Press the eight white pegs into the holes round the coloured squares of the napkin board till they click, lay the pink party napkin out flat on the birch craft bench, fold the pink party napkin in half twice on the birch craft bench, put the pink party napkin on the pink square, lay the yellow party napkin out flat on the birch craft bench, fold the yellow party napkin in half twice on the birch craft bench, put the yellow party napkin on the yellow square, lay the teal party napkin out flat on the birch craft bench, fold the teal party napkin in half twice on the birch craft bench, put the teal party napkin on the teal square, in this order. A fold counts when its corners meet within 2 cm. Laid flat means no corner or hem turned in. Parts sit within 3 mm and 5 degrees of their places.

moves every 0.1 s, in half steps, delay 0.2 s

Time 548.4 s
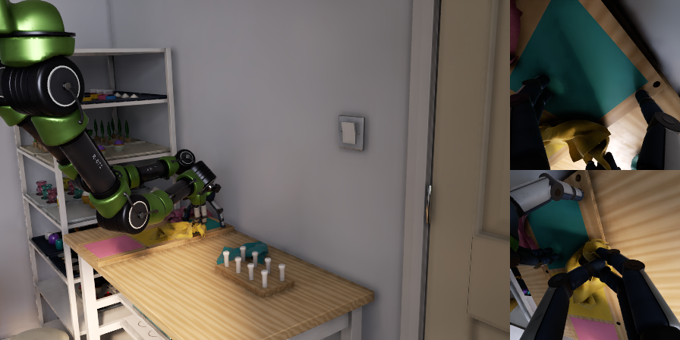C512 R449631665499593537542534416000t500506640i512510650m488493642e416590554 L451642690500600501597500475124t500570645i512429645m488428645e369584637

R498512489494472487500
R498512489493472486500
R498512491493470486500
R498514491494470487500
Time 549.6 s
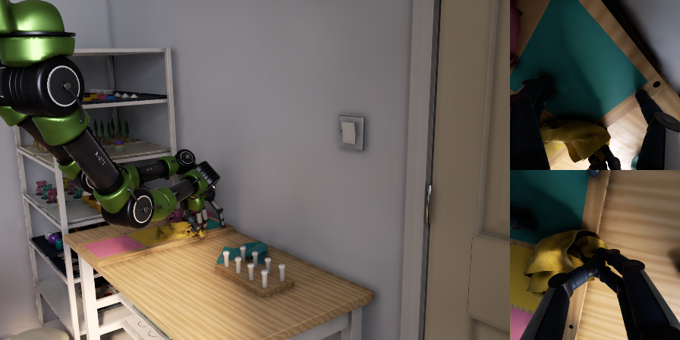C512 R448637660505595530582514444000t500506640i512509650m488493642e418587558 L451642690500600501597500475124t500570645i512429645m488428645e369584637

R500516492492470490500
R499518494492470490500
R497518493492470490500
R497518493492470490500
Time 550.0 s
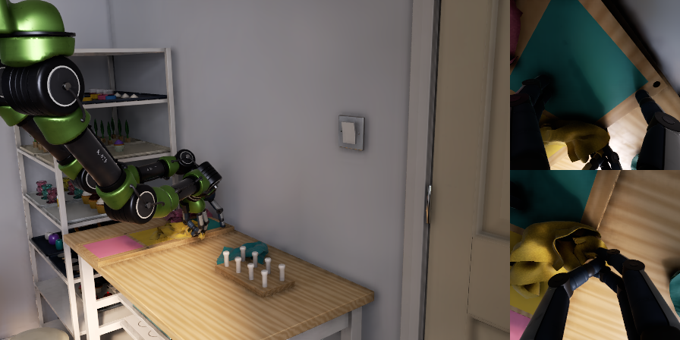C512 R448640658505596527591506459000t500506640i512509650m488493642e420585561 L451642690500600501597500475124t500570645i512429645m488428645e369584637

R497516495494474491500
R499512496495480493500
hold
hold
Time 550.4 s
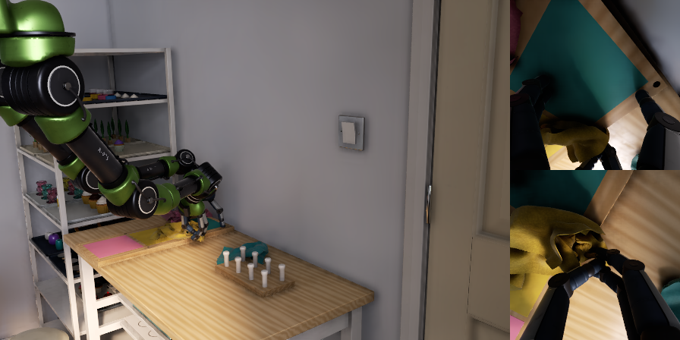C512 R447643657507597524597499475000t500506640i512509650m488493642e420583563 L451642690500600501597500475124t500570645i512429645m488428645e369584637

hold
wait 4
R500502498
hold
R499502496
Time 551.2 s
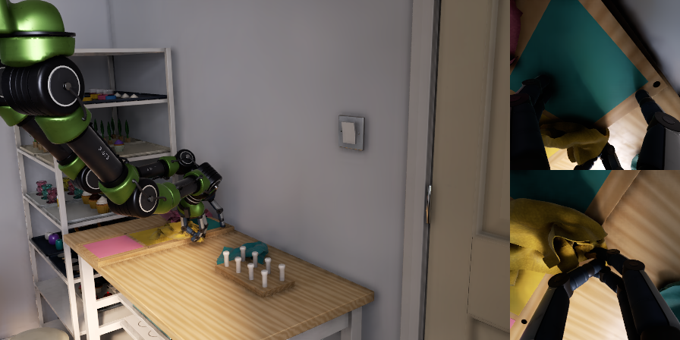C512 R447643656507597523598497480000t500506640i512509650m488493642e421583564 L451642690500600501597500475124t500570645i512429645m488428645e369584637

R499502496
R499502494
hold
hold
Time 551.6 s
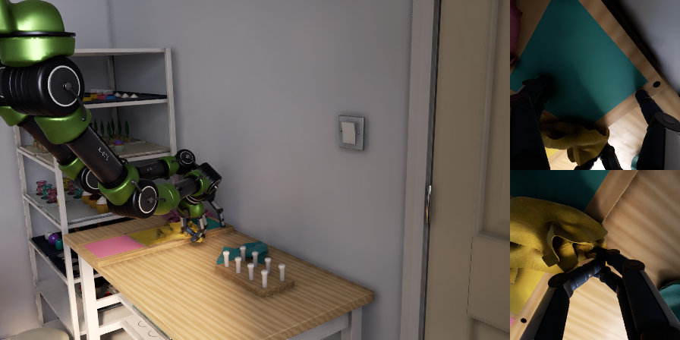C512 R447643656507597523598497480000t500506640i512509650m488493642e420583563 L451642690500600501597500475124t500570645i512429645m488428645e369584637

R500502500
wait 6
R500502500
R500502498
R501500496
R501500496
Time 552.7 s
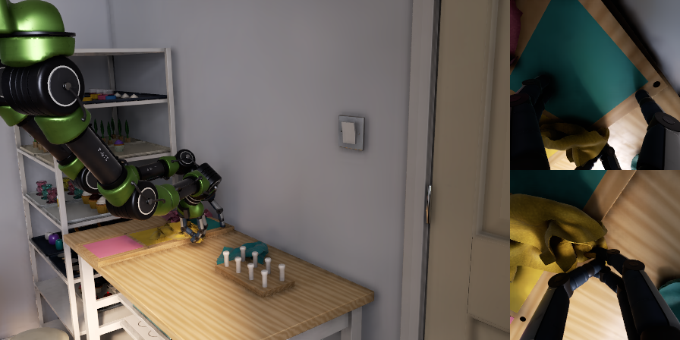C512 R447644655507597523598497480000t500506640i512509650m488493642e420584563 L451642690500600501597500475124t500570645i512429645m488428645e369584637

hold
R498500498
hold
hold
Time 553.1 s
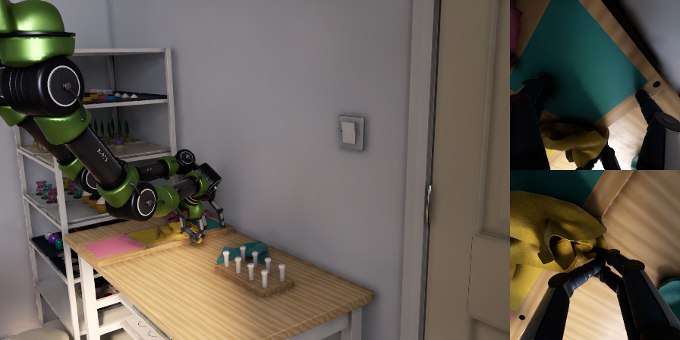C512 R447643654507597523598497480000t500506640i512509650m488493642e420584562 L451642690500600501597500475124t500570645i512429645m488428645e369584637

R500502500
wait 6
R500502500
R500502498
R499502496
R499500496
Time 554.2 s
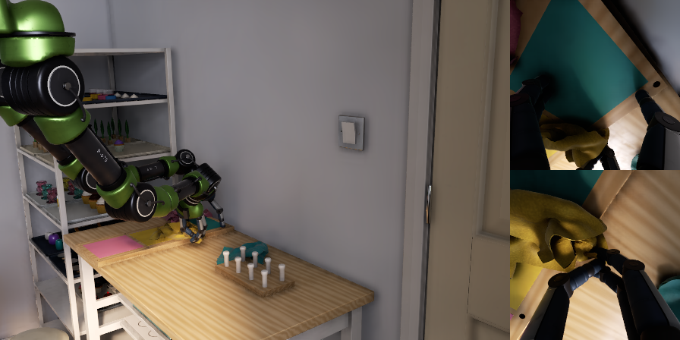C512 R447643654507597523598497480000t500506640i512509650m488493642e420585561 L451642690500600501597500475124t500570645i512429645m488428645e369584637

R499500496
R498502498
hold
R500502500
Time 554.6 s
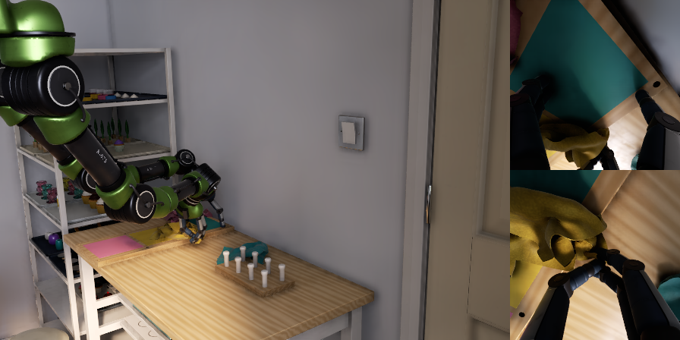C512 R446643653507597523598497480000t500506640i512509650m488493642e419585561 L451642690500600501597500475124t500570645i512429645m488428645e369584637

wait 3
R500502500
hold
hold
R500500500
hold
hold
R500502500
R500502498
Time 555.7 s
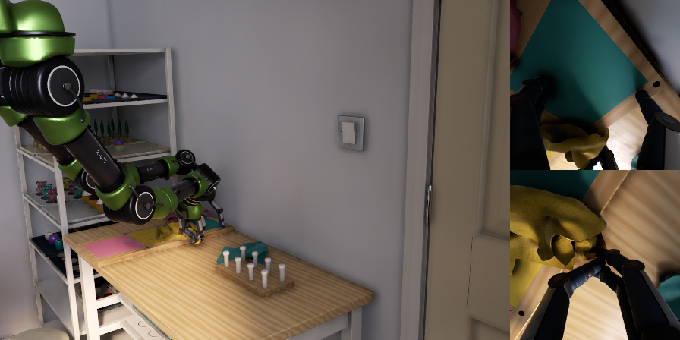C512 R446643652507597523598497480000t500506640i512509650m488493642e419586560 L451642690500600501597500475124t500570645i512429645m488428645e369584637

R501502496
R501502496
R501502496
R501502496
hold
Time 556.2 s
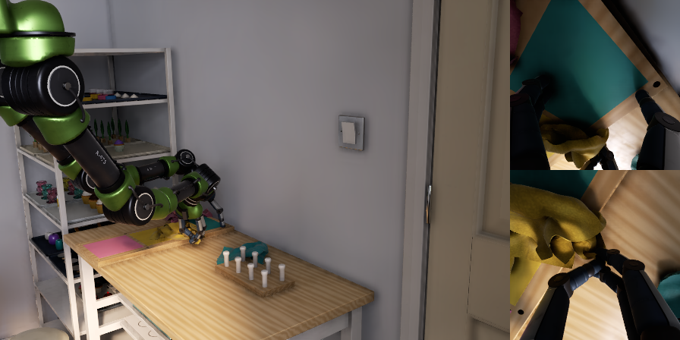C512 R446643651507597523598497480000t500506640i512509650m488493642e419586559 L451642690500600501597500475124t500570645i512429645m488428645e369584637

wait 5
R498502498
R499502496
R499502494
R499504494
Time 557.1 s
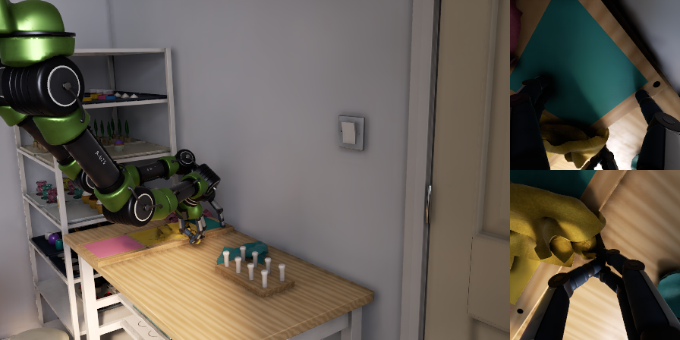C512 R446643651507597523598497480000t500506640i512509650m488493642e419587559 L451642690500600501597500475124t500570645i512429645m488428645e369584637

R500504492
R500504492498500500500
hold
hold
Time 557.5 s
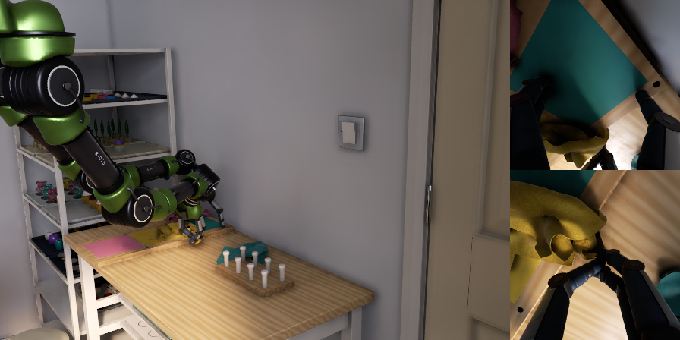C512 R446643650507597524598497480000t500506640i512509650m488493642e418587558 L451642690500600501597500475124t500570645i512429645m488428645e369584637

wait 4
R500504492
R500504490
hold
R500506488
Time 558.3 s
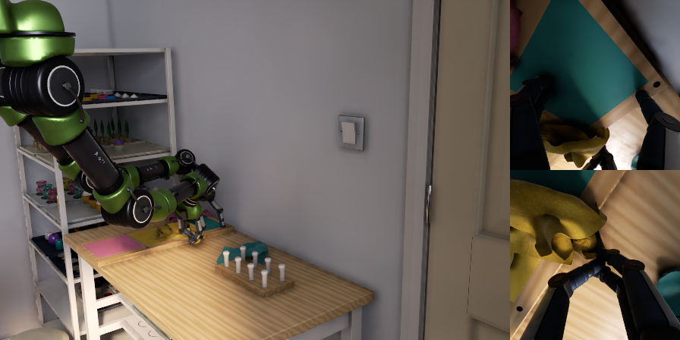C512 R446643650508597524598497480000t500506640i512509650m488493642e418588558 L451642690500600501597500475124t500570645i512429645m488428645e369584637

R500506488
R501506486
hold
hold
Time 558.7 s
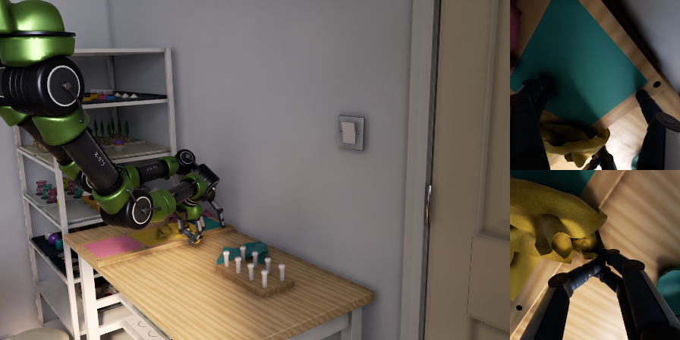C512 R446643650508597524598497481000t500506640i512509650m488493642e418588557 L451642690500600501597500474124t500570645i512429645m488428645e369584637

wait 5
R500506488 L493536496
R499508485
R499508484
R499510484
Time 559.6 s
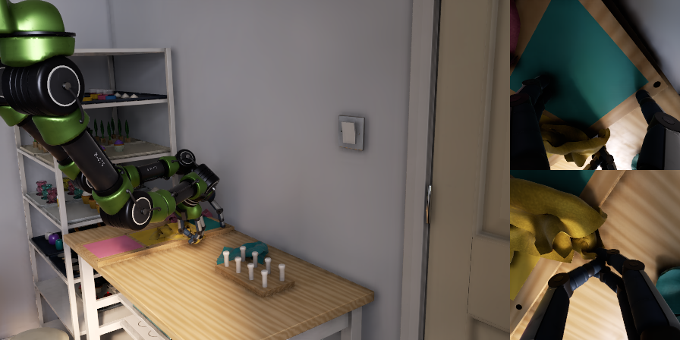C512 R446643649508597525598497481000t500506640i512509650m488493642e418588557 L451642690500600501597500474124t500570645i512429645m488428645e369584637

R500510482
hold
hold
hold
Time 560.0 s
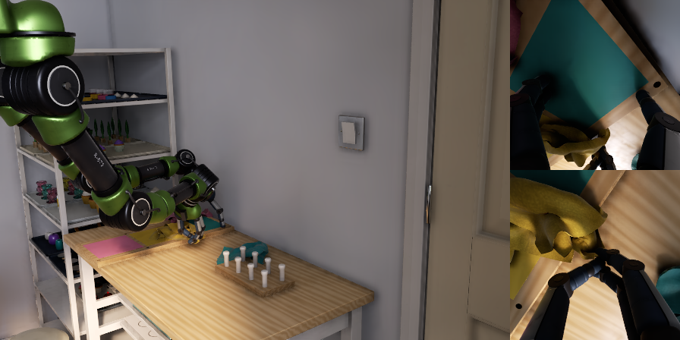C512 R446643649508596525598497481000t500506640i512509650m488493642e417589556 L451642690500600501597500474125t500570645i512429645m488429645e369584637

hold
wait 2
R501508484
R501506484
hold
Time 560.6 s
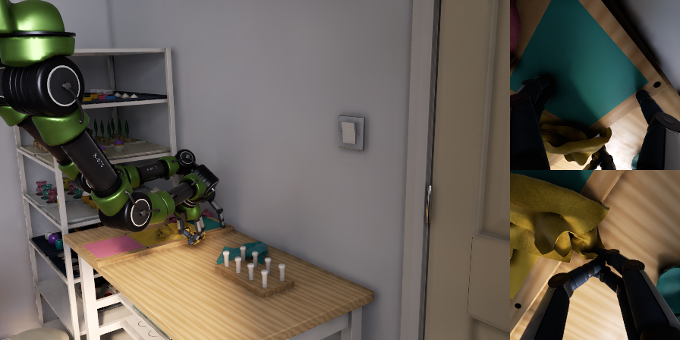C512 R445643648508596525598497481000t500506640i512509650m488493642e417589555 L451642690500600501597500474125t500570645i512428645m488428645e369584637

R499506484
R500506482
hold
hold
hold
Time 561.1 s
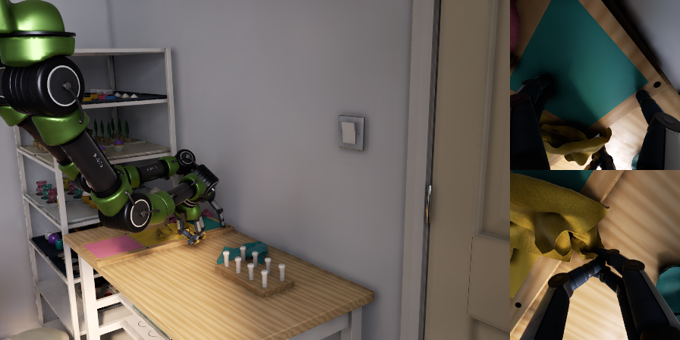C512 R445643648508596525598497481000t500506640i512509650m488493642e417589555 L451642690500600501597500474125t500570645i512428645m488428645e369584637

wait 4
R500508482
R500508480
hold
R502508480
hold
R500508482
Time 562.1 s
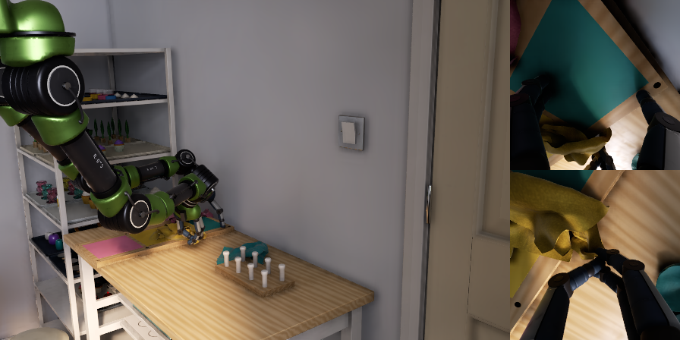C512 R445643648508596525598497481000t500506640i512509650m488493642e417590555 L451642690500600501597500474126t500571645i512428645m488428645e369585637

hold
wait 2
Li500505502
R501508484 Lt500495502
hold
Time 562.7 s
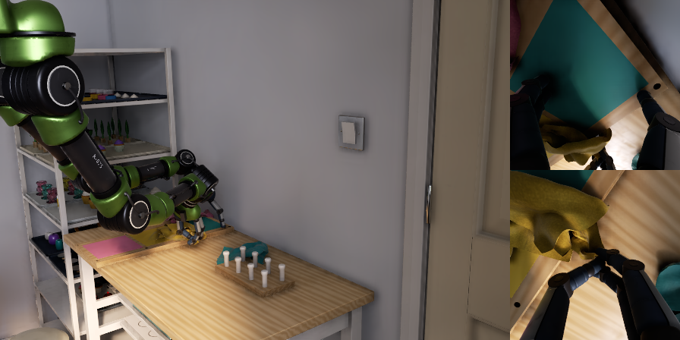C512 R445643647508596525598497481000t500506640i512509650m488493642e417590554 L451643690500600501597501474126t500572644i512428645m488428645e369584637

Li500506502
hold
Lm500506502
R500506482
hold
R500506482 Lm500505502
R500506480 Li500505502
Lt500496502
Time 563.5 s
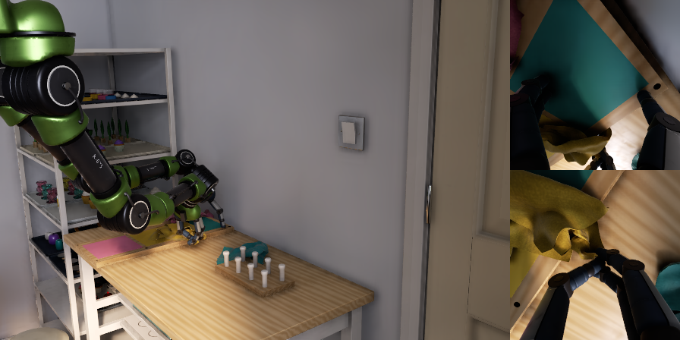C512 R445643647508596525598497481000t500506640i512509650m488493642e417590554 L451643690500600500597501474126t500572644i512428645m488428645e370584637

R500506480
Lt500493502i500508502m500508502
Lt500491503i500509503m500508503
Lt500489503m500509503
Lt500490503m500508503
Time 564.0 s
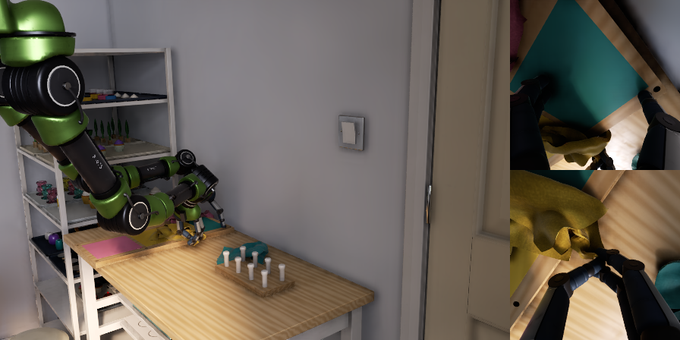C512 R445643646508596525598497481000t500506640i512508650m488493642e416590554 L451643690500600501597501474126t500573644i512428645m488428645e370584637

Lt500492503i500508503
Lt500493503i500507503m500507503
Lt500494502
Li500506502m500506502
Lt500492503i500508503m500508503
R499506484
Lm500507503
R500506482 Li500507502
Lt500491503i500509503m500509503
R500506480 Lt500489503i500510503m500510503
R498508479
hold
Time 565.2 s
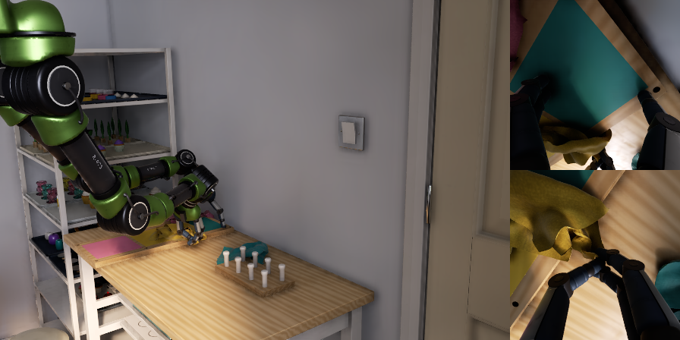C512 R445643646508596525598497481000t500506640i512508650m488493642e416590553 L451643689499600500597501474126t500573644i512428645m488427645e370584637

Lt500490503i500509503m500509503
Lt500492503i500508503m500508503
Lt500493502i500507502m500507502
Lt500494502i500506502
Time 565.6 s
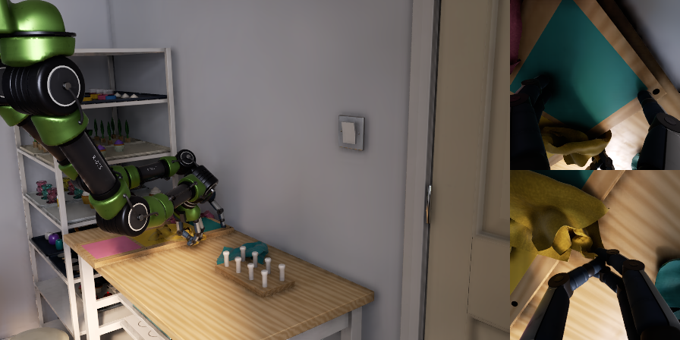C512 R445643645508596525598497481000t500506640i512508650m488493642e416591553 L451643690499600501597501474126t500573644i512428645m488428645e370584637

Lm500506502
Lt500495502
Li500505502
Lm500505502
hold
R499506484
R500506482
hold
R500504480 Lt500495502
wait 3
R499506484
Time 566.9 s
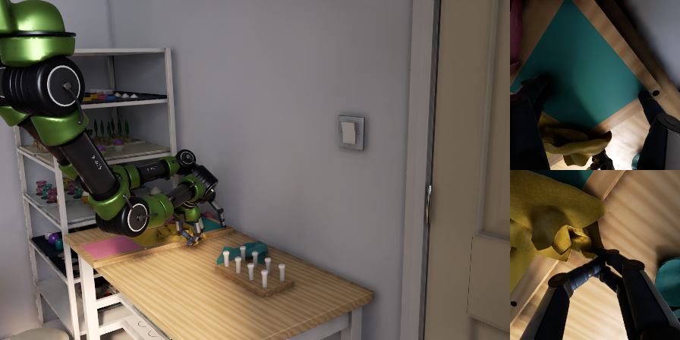C512 R445643645508596525598497481000t500506640i512508650m488493642e416591552 L451643690499600501597501474126t500573643i512427645m488427645e370584637

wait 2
R500506482
R498506479
L491534502
R498508479
hold
R500506480
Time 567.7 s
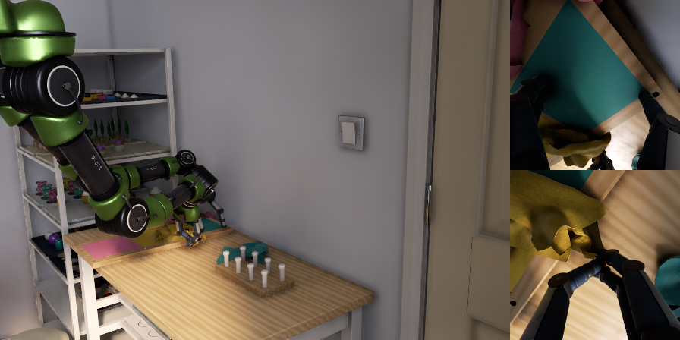C512 R445643644508596525598497481000t500506640i512508650m488493642e416591552 L451643689499600501597501474126t500574643i512427645m488427645e370584637

hold
R500506482
hold
hold
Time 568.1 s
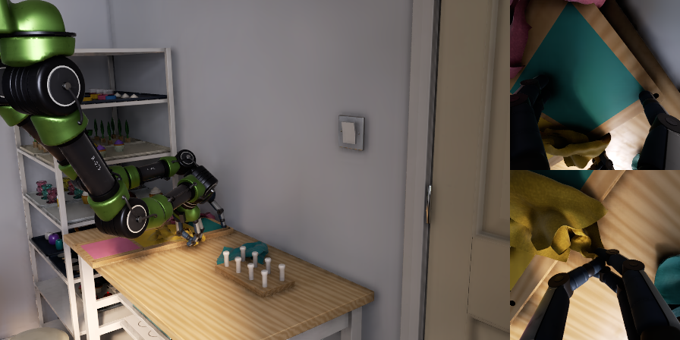C512 R445643644508596525598497481000t500506640i512508650m488493642e416592551 L451643689499600501597501474126t500574643i512427645m488427645e370584637

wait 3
R498506481
hold
R498506479
hold
R500506480
hold
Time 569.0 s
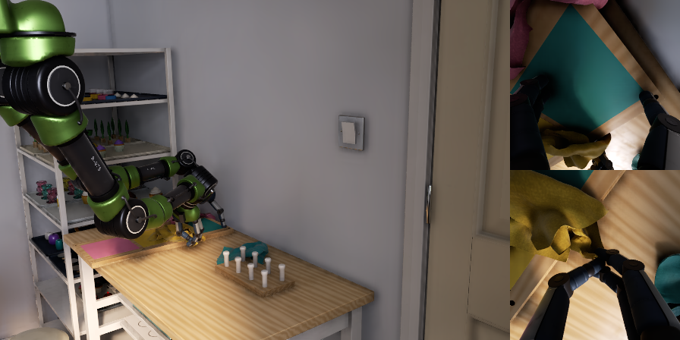C512 R445643643508596525598497481000t500506640i512508649m488493642e415592551 L451643689499600501597501474126t500575643i512427645m488427644e370584637

R500506482
hold
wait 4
R497506483
R498506481
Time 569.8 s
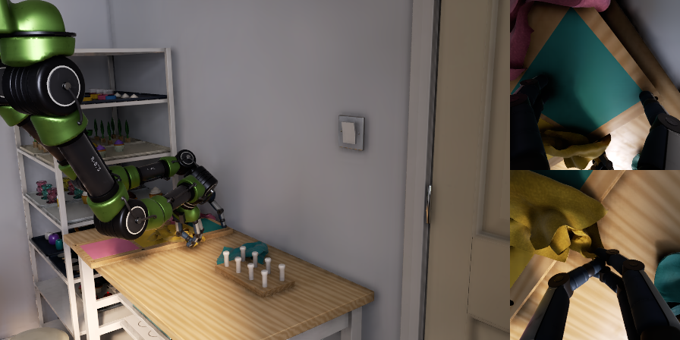C512 R445643643508596525598497481000t500506640i512508650m488493642e415592550 L451643689499600501597501474126t500575643i512427645m488426644e370584637

hold
R500506482
R500504482
R498504479
hold
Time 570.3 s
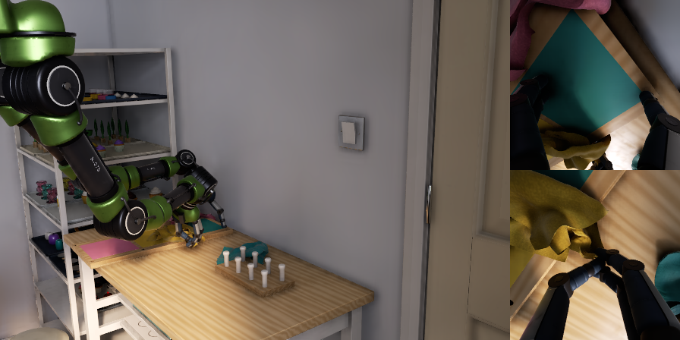C512 R445643642508596525598497481000t500506640i512508649m488493642e415592550 L451643689499600501597501474126t500575643i512427644m488426644e370584637

hold
hold
L492534500
hold
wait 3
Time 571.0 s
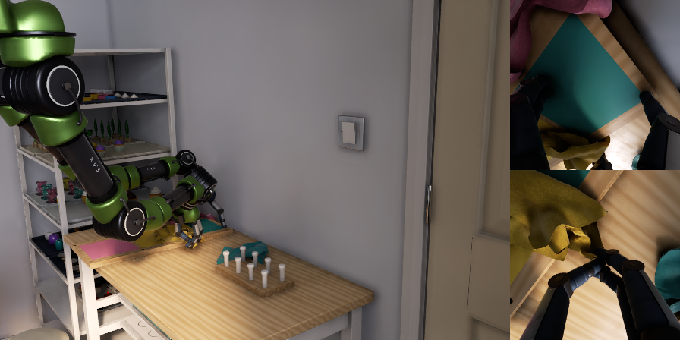C512 R445643641508597525598497481000t500506640i512508649m488493642e415593549 L451643690499600501597501474126t500575643i512426644m488426644e370584637

hold
hold
R500504488
R501506486
hold
R499504484
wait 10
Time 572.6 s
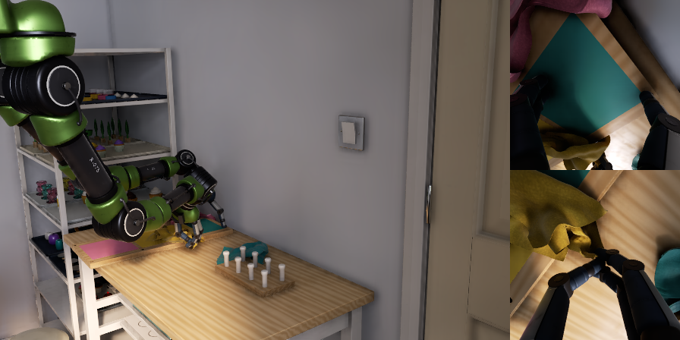C512 R445643641508596525598497481000t500506640i512508649m488493642e415593549 L451643690499600501597501474126t500575643i512426644m488426644e370584637

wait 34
R502506492
R502506498
R501504504
R502504511
R501502515
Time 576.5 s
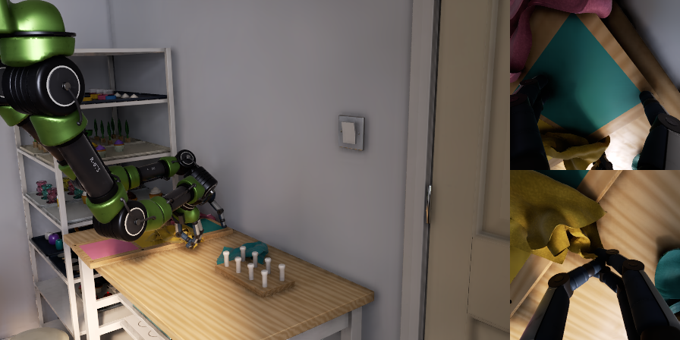C512 R445643641508597524598497481000t500506640i512508649m488493642e415593550 L451643690499600501597501474126t500575643i512426644m488426644e370584637

R503502517 L492536500
R502502513
hold
hold
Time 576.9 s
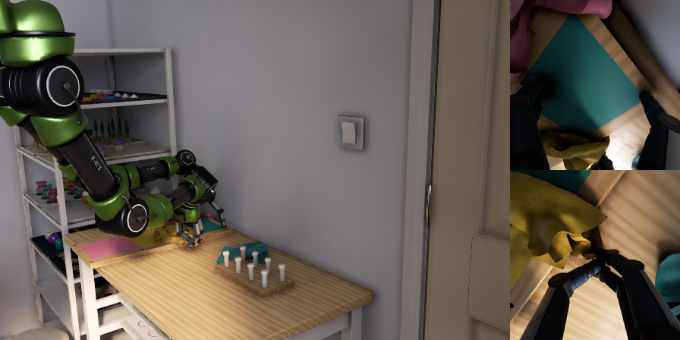C512 R445644643508597523598497480000t500506640i512508649m488493642e416591552 L451643690499600501597501474126t500575643i512426644m488426644e370584637

hold
hold
hold
R501502504
L492538500
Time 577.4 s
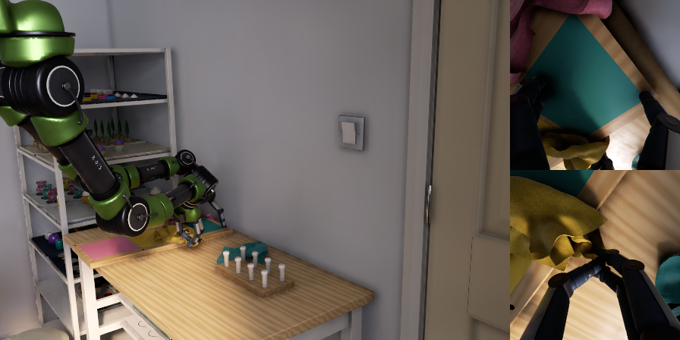C512 R445643644508597523598497480000t500506640i512508649m488493642e416591553 L451643690499600501597501474126t500575643i512426644m488426644e370584637

hold
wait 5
L496508501
L492512500
L492504498
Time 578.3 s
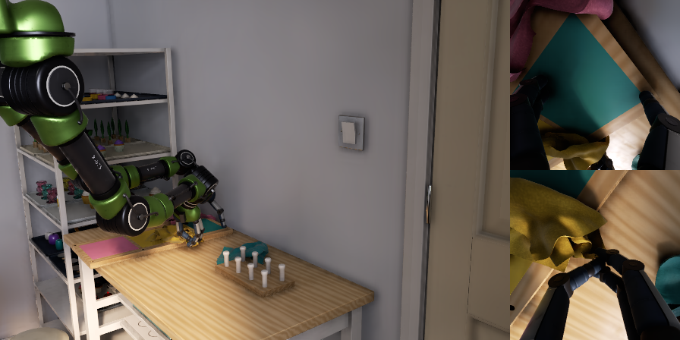C512 R445643644508597523598497480000t500506640i512508649m488493642e416591553 L451643690499600501597501474126t500575643i512426644m488426644e370584637

L492494498
L492482498
L495476497
L498476498
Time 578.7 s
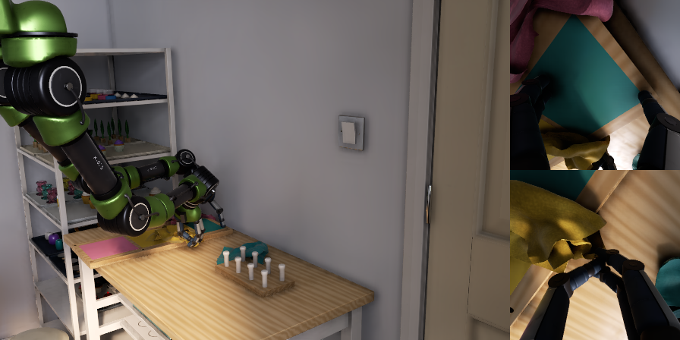C512 R446644645507597523598497480000t500506640i512508649m488493642e416591553 L450642690499600501597501474126t500572644i512429646m488429645e369585637

Lt500501500i500499500m500500501
Lt500501500i500499500m500499500
hold
hold
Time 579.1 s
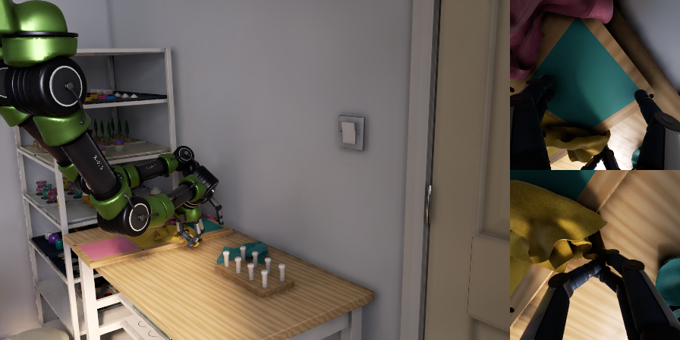C512 R445644645508597523598497480000t500506640i512508649m488493642e416591553 L450639690500600500596500474119t500568645i512432647m488432647e368585637

L498500498i500501500
hold
L498500498m500501500
hold
hold
hold
hold
L498500498
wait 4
